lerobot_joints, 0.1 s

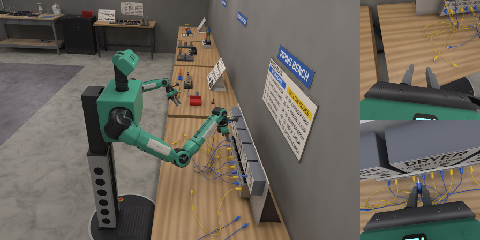R joints 54 -4 -38 78 16 -105 40, 716 20 235, 38 0 -93, -1 -100 0, 13. L joints -45 50 55 121 86 -71 -30, 382 554 217, 56 -27 -79, -44 -90 0, 33. Torso joints 732. Base. Camera 387 -1402 1184, 1 87 -50, 100 1 3
{"right_j1.pos": 53.8, "right_j2.pos": -4.5, "right_j3.pos": -37.6, "right_j4.pos": 77.5, "right_j5.pos": 16.0, "right_j6.pos": -105.2, "right_j7.pos": 39.7, "right_grip.pos": 12, "left_j1.pos": -45.4, "left_j2.pos": 50.4, "left_j3.pos": 55.1, "left_j4.pos": 120.8, "left_j5.pos": 86.2, "left_j6.pos": -71.4, "left_j7.pos": -29.7, "left_grip.pos": 30, "t1.pos": 732.2, "forward.pos": 0.0, "left.pos": 0.0, "turn_left.pos": 0.0}

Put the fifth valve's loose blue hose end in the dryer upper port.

{"right_j1.pos": 54.2, "right_j2.pos": -4.5, "right_j3.pos": -37.4, "right_j4.pos": 76.3, "right_j5.pos": 16.1, "right_j6.pos": -104.3, "right_j7.pos": 39.2, "right_grip.pos": 0, "left_j1.pos": -45.4, "left_j2.pos": 50.4, "left_j3.pos": 55.2, "left_j4.pos": 120.8, "left_j5.pos": 86.3, "left_j6.pos": -71.4, "left_j7.pos": -29.7, "left_grip.pos": 30, "t1.pos": 732.2, "forward.pos": 0.2, "left.pos": 0.0, "turn_left.pos": 0.0}
